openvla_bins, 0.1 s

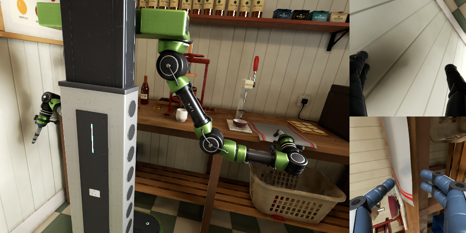R 537 133 958, 15 4 99, -15 99 -1, 44, tips 0 -31 145, 12 30 147, -12 30 147. L -846 91 1091, -65 64 41, 29 71 -64, 126, tips 0 75 145, 12 -74 147, -12 -74 147. Camera 1263, 10 -95 -29

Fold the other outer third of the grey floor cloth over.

128 127 132 128 128 128 89 128 128 128 128 128 128 128 128 128 128 128 128 128 128 128 255 128 128 128 128 128 128 128 128 128
